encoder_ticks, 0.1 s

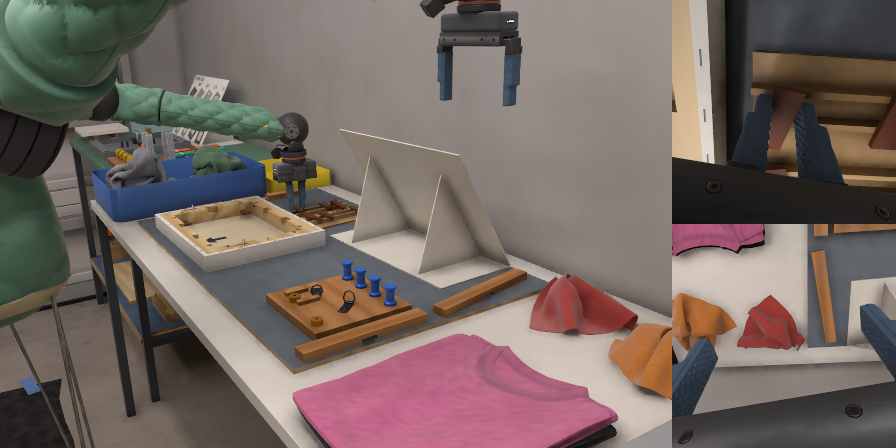R joints -26 127 26 107 120 -76 30, 704 -458 409, 0 0 -100, 0 100 0, 110. L joints 80 43 -93 81 -96 78 113, 901 300 47, 0 0 -100, 96 -26 0, 19. Torso joints 688. Base. Camera -107 -1094 530, 60 74 -30, 76 -64 -4
1750,3491,2343,3266,3411,1183,2390,110,2954,2535,991,2965,957,2938,3336,19,688,0,0,2048

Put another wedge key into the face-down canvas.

1751,3491,2343,3267,3411,1183,2391,110,2963,2563,994,3036,953,2953,3384,0,688,0,0,2048
